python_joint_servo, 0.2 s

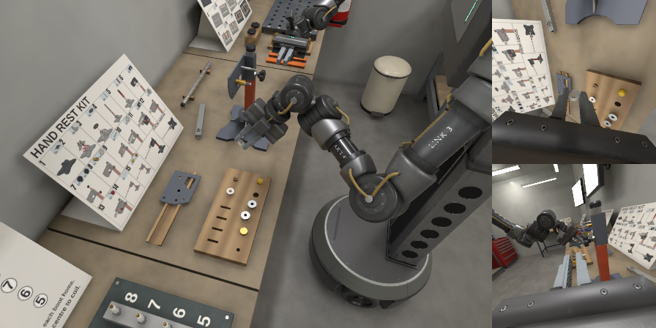R joints 60 32 -100 82 11 39 -118, 538 -11 226, 1 100 0, 100 -1 0, 10. L joints 21 27 -42 111 39 -90 -93, 563 285 145, 58 21 -79, -81 18 -55, 21. Torso joints 875. Base. Camera 364 856 771, 20 -61 -77, -95 -33 1
right.servo_j([1.048, 0.553, -1.741, 1.423, 0.200, 0.686, -2.054])
right.gripper.move(0.010)
left.servo_j([0.358, 0.471, -0.730, 1.943, 0.681, -1.571, -1.616])
left.gripper.move(0.021)
torso.move(0.875)
base.move(0.000, 0.000, 0.000)

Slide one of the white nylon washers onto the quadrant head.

right.servo_j([1.048, 0.553, -1.741, 1.422, 0.200, 0.686, -2.053])
left.servo_j([0.543, 0.646, -1.122, 2.042, 0.683, -1.531, -1.248])
left.gripper.move(0.016)
